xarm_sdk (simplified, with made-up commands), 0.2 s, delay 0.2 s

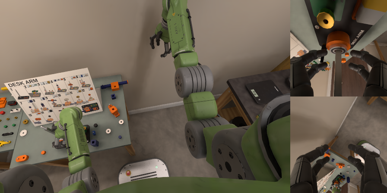R 653 -201 338, 14 9 -99, -84 -52 -16, 49, tips 19 -33 146, 18 32 147, -18 33 147, -18 -34 147. L 376 438 57, -10 64 -76, -99 -16 0, 52, tips 18 34 133, 18 -34 133, -18 -36 134, -18 34 133. Base. Camera 97 -13 860, 48 -9 -87, -19 -98 0
right.set_servo_cartesian([652.8, -201.5, 337.8, -170.5, 0.2, -57.9])
right.set_gripper_position(332)
right.move_thumb(18.7, -32.8, 146.4)
right.move_index(18.4, 32.4, 146.6)
right.move_middle(-18.4, 33.1, 146.9)
right.move_ring(-18.4, -33.6, 146.5)
left.set_servo_cartesian([376.5, 438.2, 56.5, -179.9, 40.6, -81.0])
left.set_gripper_position(352)
left.move_thumb(18.5, 34.4, 133.4)
left.move_index(18.4, -33.9, 133.2)
left.move_middle(-18.4, -36.3, 133.9)
left.move_ring(-18.4, 33.9, 133.2)
base.move(0.0, 0.0, 0.0)

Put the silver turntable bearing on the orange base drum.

right.set_servo_cartesian([653.4, -200.5, 337.7, -170.5, 0.1, -57.9])
right.set_gripper_position(336)
right.move_index(18.4, 33.1, 146.5)
right.move_middle(-18.4, 33.4, 146.3)
right.move_ring(-18.4, -33.3, 146.5)
left.set_servo_cartesian([390.6, 382.1, 67.6, -180.1, 41.8, -80.2])
left.set_gripper_position(355)
left.move_thumb(18.4, 34.5, 133.4)
left.move_index(18.4, -34.0, 133.1)
left.move_middle(-18.4, -37.7, 134.0)
left.move_ring(-18.4, 33.6, 133.3)
base.move(-0.1, 0.0, 0.0)
